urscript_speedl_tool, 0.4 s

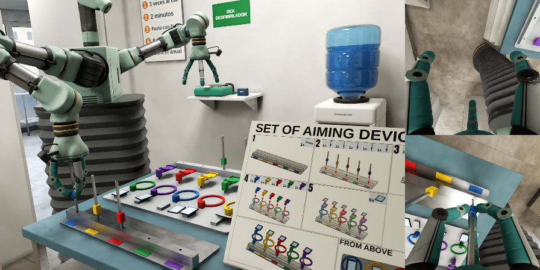R -354 320 879, 1 100 -4, -68 3 73, 12, tips 0 -13 146, 13 8 146, -11 7 146. L -12 99 1533, 0 100 0, 6 0 -100, 142, tips 0 82 147, 71 -41 147, -71 -41 147. Base. Camera 407, -1 21 98, 100 6 0

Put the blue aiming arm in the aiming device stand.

speedl(in_tool([0.000, 0.000, 0.009, 0.00, 0.00, 0.00]), a=5) # right
rq_move(255) # right
set_thumb([0.000, 0.000, 0.000]) # right
set_index([0.000, 0.000, 0.000]) # right
set_middle([0.000, 0.000, 0.000]) # right
speedl(in_tool([0.000, 0.000, 0.000, 0.00, 0.00, 0.00]), a=5) # left
rq_move(0) # left
set_thumb([0.000, 0.000, 0.000]) # left
set_index([0.000, 0.000, 0.000]) # left
set_middle([0.000, 0.000, 0.000]) # left
set_base([0.000, 0.000, 0.000])
